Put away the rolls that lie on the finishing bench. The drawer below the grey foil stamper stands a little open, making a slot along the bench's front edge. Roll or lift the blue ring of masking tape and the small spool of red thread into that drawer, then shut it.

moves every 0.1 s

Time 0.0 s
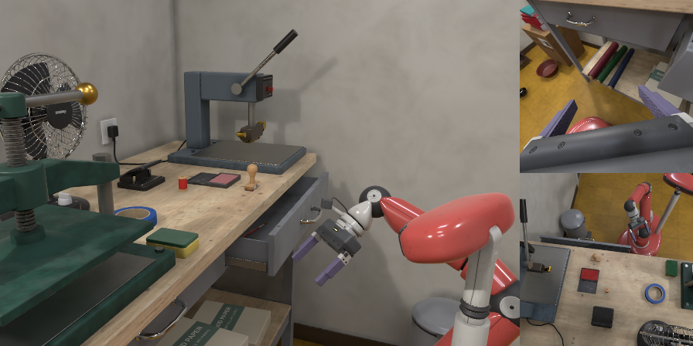C516 R526632490428564473464499593110e627630454

R499500501500500500460
R500500504501500500460
R501500508503500499460
R504501518507499499460
R507501529512498498465
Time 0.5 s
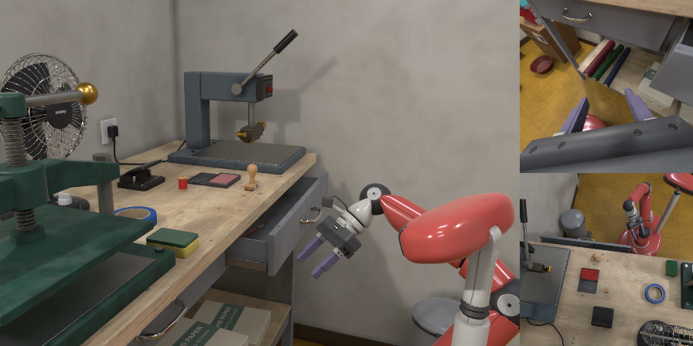C516 R527633495429567477463493593057e626630454

R509500540517498497500
R510500548521497496500e492494513
R512500554523496495500e491494516
R513499557523496494500e489493516
R514498557523496493500e488493515
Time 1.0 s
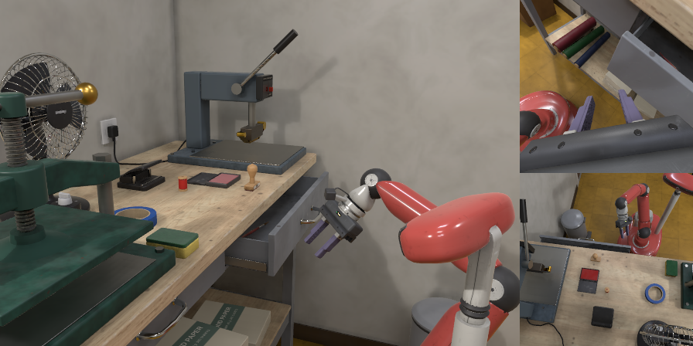C516 R533632522436577500455462581043e622626461

R515498557523496492500e488493515
R515498557523496490500e487494515
R515498558523495489500
R515497557522495489500
R515496557521495488500
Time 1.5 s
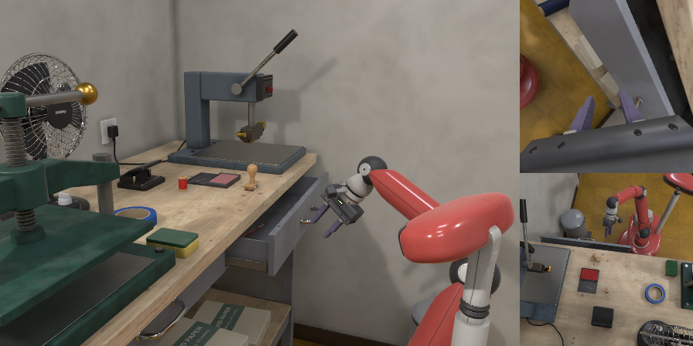C516 R542631552449582527440444557043e614623470

R514496556521495487500e484495519
R513496556520495486500e485497520
R513496551518496487500e486498518
R511497543515497488500e488498515
R509497532511498491500
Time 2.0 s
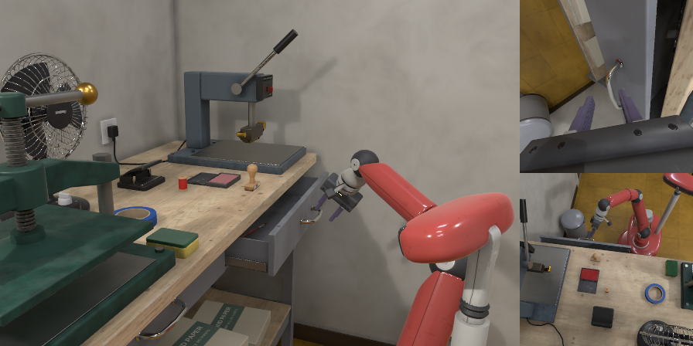C516 R549629578464580548423445534043e607621480

R505498520508498494500
R503498511505499497500
hold
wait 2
R499500499
hold
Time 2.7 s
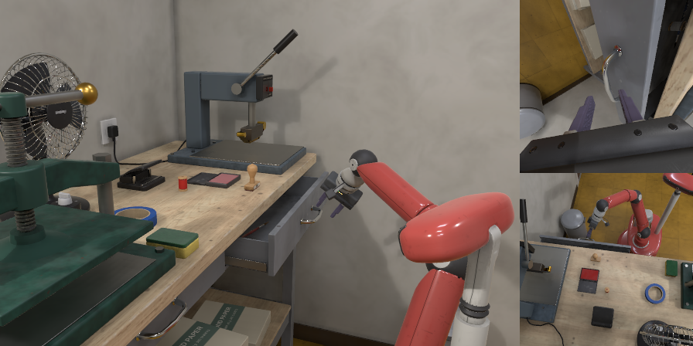C516 R550629582467578552421446530043e605621482

R498502501
R497505503
R495509505
R493512506
R492513507
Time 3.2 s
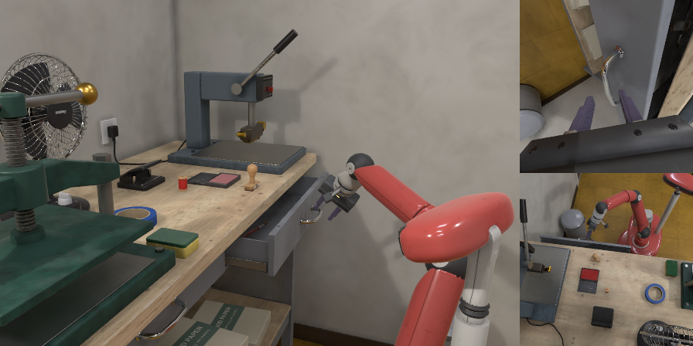C516 R548632584467579552421447530043e605621483

R492513507
R493512507
R494510506
R496506504
R498503501
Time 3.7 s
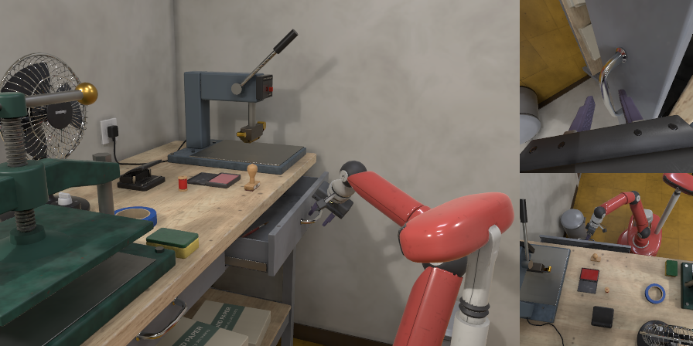C516 R545638588467578552421447530043e604622485

hold
R499499499500500499460
R500499499500500499460
R500499499500500500461
hold
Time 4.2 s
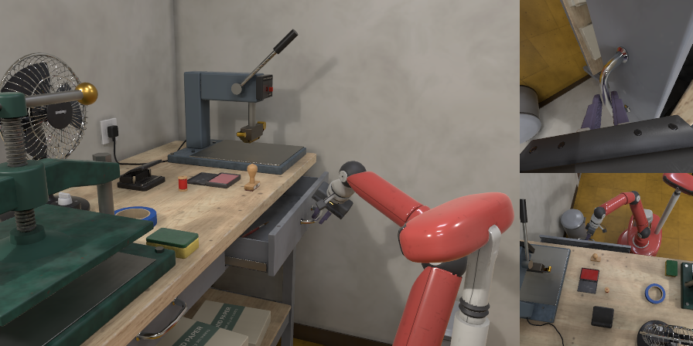C516 R544638588467578552421447530012e604622486

hold
R500500499
hold
R501500498
R504500497
R509500495
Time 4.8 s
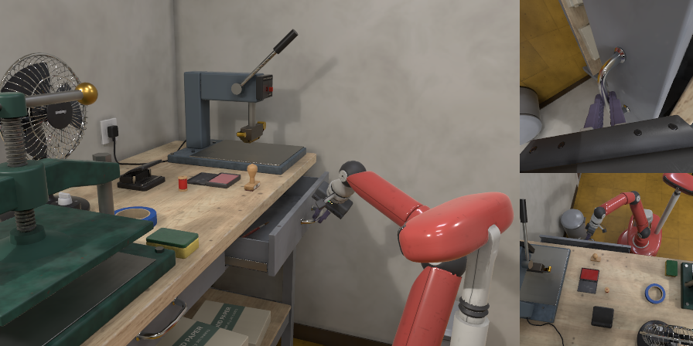C516 R545638588467579552421446531012e604622485

R515500493
R520500491
R524500489e518505490
R525500488e519506490
R526500489
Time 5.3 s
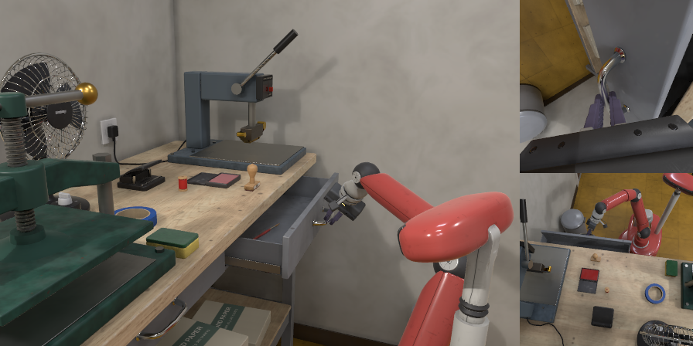C516 R555638584467579552422446531011e611623480

R525500489
R524500489
R523500489
R521501490
R516501492
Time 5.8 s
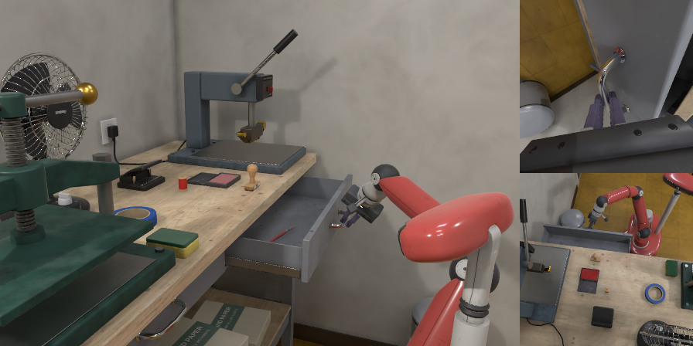C516 R566638580467578552422446531011e617625474

R511501495500498499534
R506501497
hold
R499499499
hold
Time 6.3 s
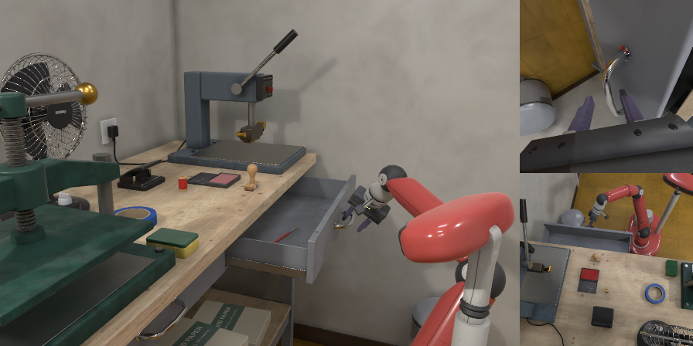C516 R570639578467579552421447530045e619626473

R500496497
R502493495
R504490493
R504490493
R502492494
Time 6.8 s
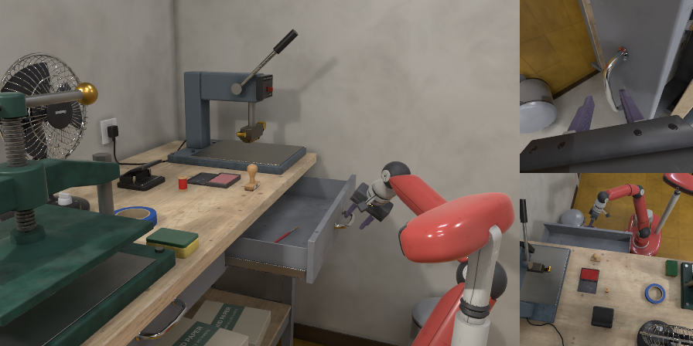C516 R572635576467579552421447530045e619626472

hold
hold
hold
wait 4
R499499500
R499495500e502497501
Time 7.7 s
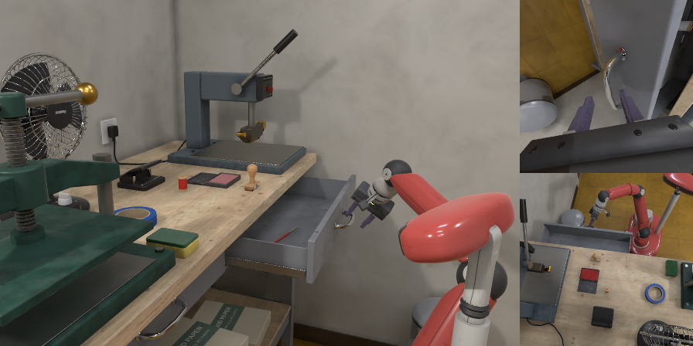C516 R572634575467579552421447530045e619626472

R499488499e502490501
R499481499e501482500
R498475499e499478500
R498472500e498477501
R499475500e499478501
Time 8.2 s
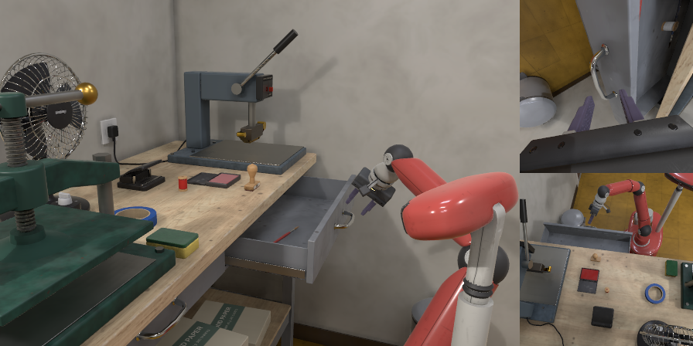C516 R571622575467579552421447530045e619617472

R500477500e500478500
R499478499e500478499
R499479499e500479499
R499480500e501480500
R499479500e500479500
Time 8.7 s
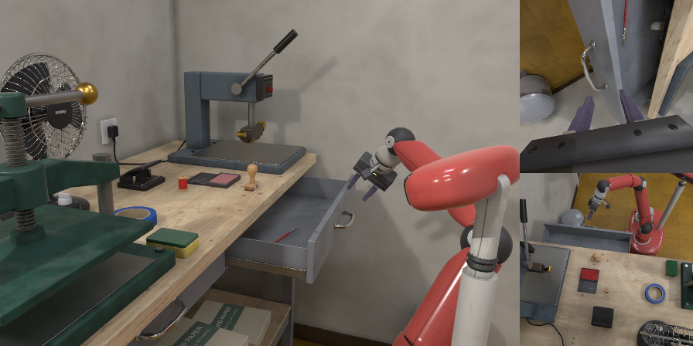C516 R572611575467579552421447530045e619606472

R499479500e500479499
R499483499e502480498
R499491500e504486498
Re502495499
hold
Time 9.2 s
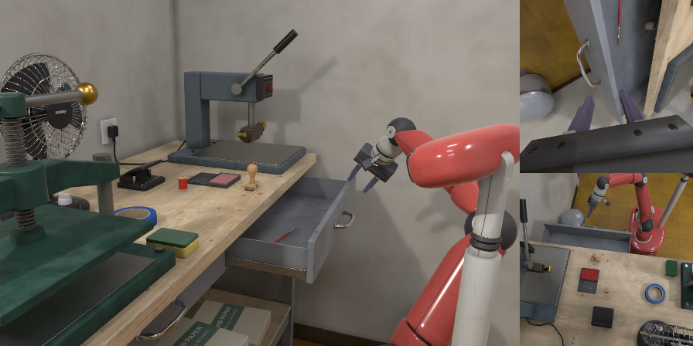C516 R572606575467579552421447530045e620597472

hold
hold
R498499499500500500507
R494498496499501501500
R488497492498502502500
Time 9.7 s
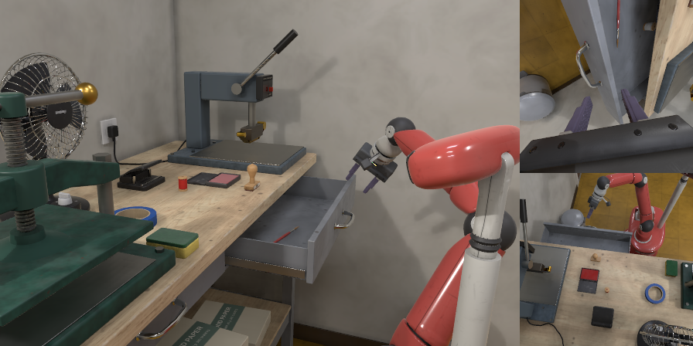C516 R571605575466579552421446530052e619597472

R477495486497503504500
R467493480495503506500
R457491475493504508500
R452491473492505509500e485491496
R451491472491505509500e486492496
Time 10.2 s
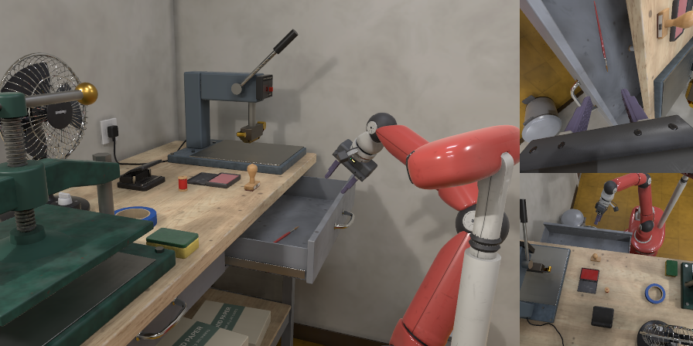C516 R551602563460579545432441543052e613593468

R453492471491504509500e486492496
R453492470491504508500e484492496
R452493471490504508500e483493498
R452493471490503507500
R452494471490503507500
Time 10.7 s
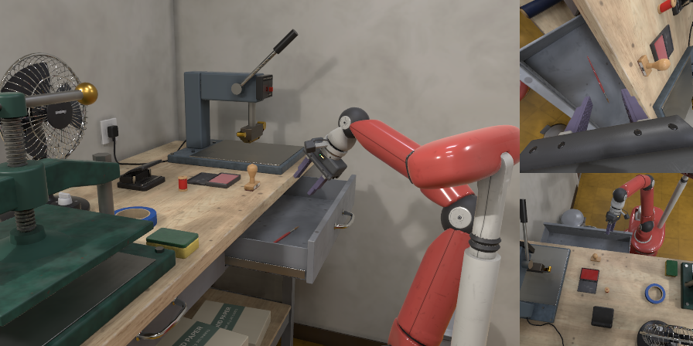C516 R526598548452580535444441558052e604589466

R451494470490503506500
R451495470489504506500
R453495471489504506500
R454495472489503505500e477494502
R454496472489503504500e476495502
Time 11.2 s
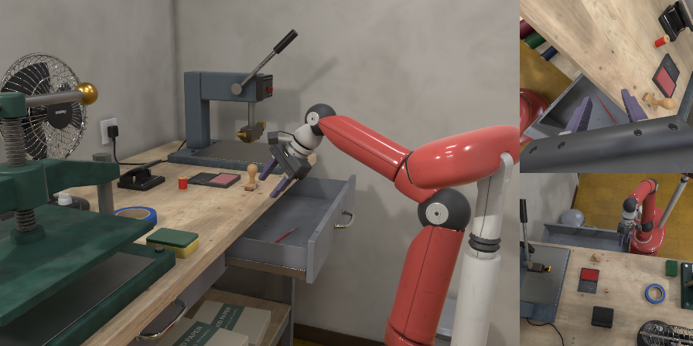C516 R501595532446581522454449573052e592585465

R453497471489504504500
R453496470489505504500
R454494470488505503500
R453494471488505503500
R453494471489505502500
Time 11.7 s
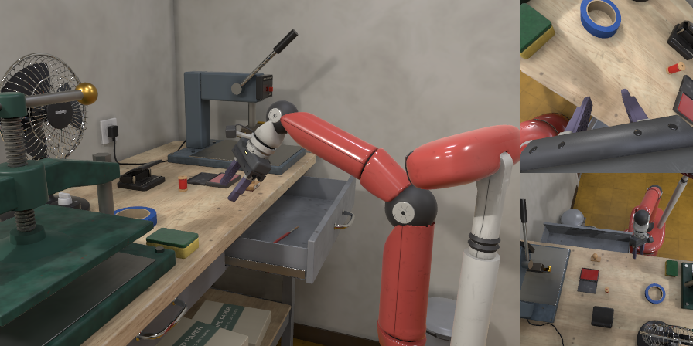C516 R476593516443582510464464586052e574583464

R453493470488505502500
R453492470488506502500
R454492472488506501500
R455493473489506501500
R454497475488507501500
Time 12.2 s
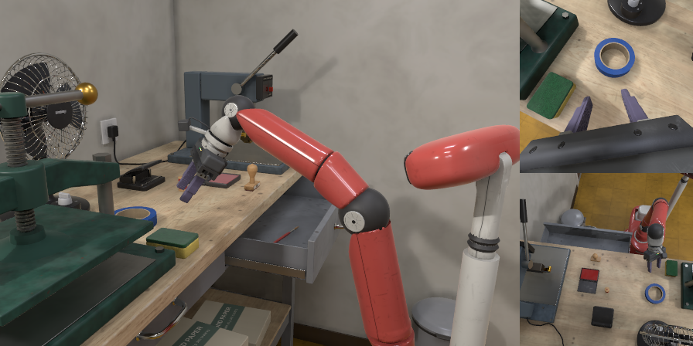C516 R450590501443582499474483595052e551585462

R453500477488508500500
R456504483489508499500
R462507489491507500500
R474506495493505500500
R485504498496503500500
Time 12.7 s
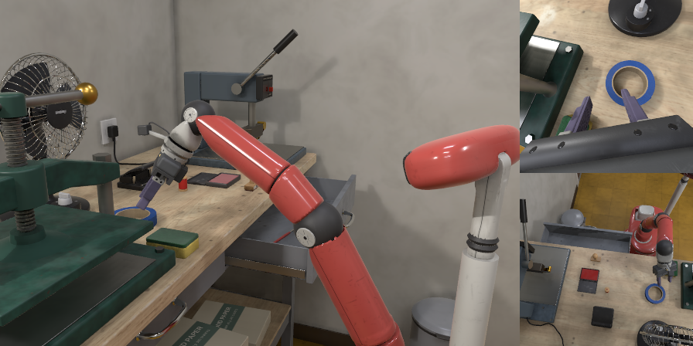C516 R431593494444582493486499599052e529592464

R493502500
hold
R502499501500500501500
hold
hold
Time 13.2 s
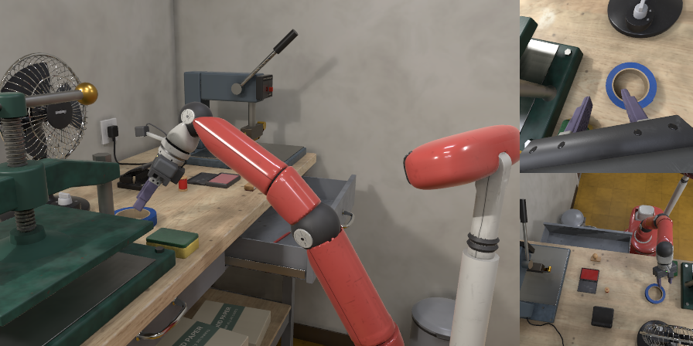C516 R430593494443582493487500599052e528593465

hold
hold
R502498501
hold
R502498501
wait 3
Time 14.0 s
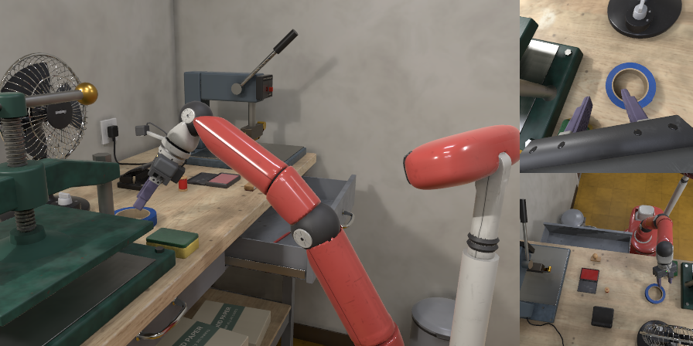C516 R430593494443582493487500599052e527593465

R500502501
R498506502500501500500
R495511502500502500500
R492516501500502500500
R490518501500503500500
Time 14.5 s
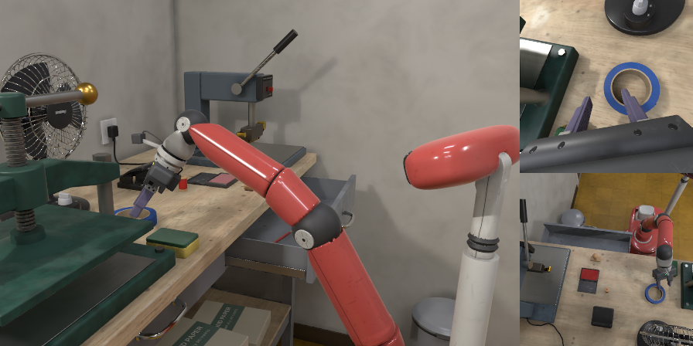C516 R427598494443582494489500599052e528593463

R490518501500503500500
R490518501500503500500
R491517501
R493513501500502500500e496502494
R496508501e496502495
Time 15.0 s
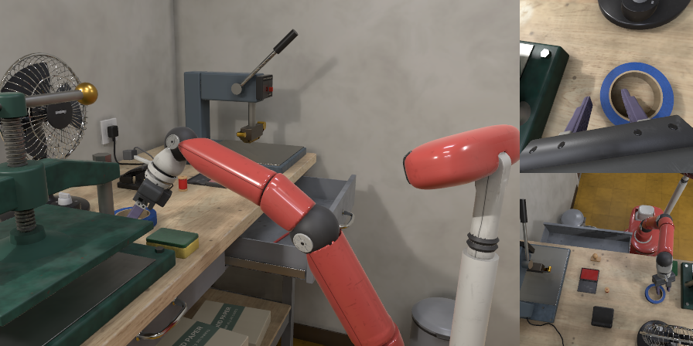C516 R422607495443582497494500600052e527593461

R499503501
hold
hold
R501499500500500501460
R501499500500500501460
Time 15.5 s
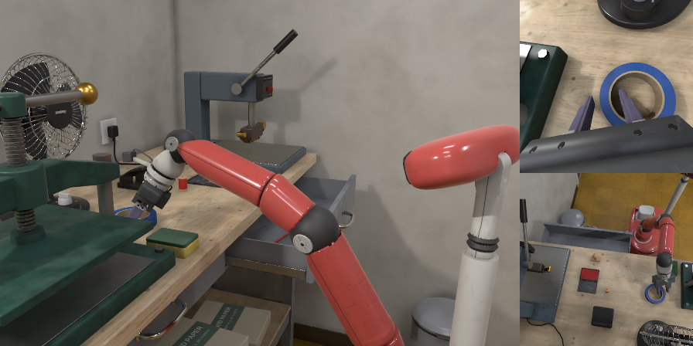C516 R421608495443582497494500600044e526593460

R502499501500500500460
R502499501500500500470
hold
hold
hold
R503497501
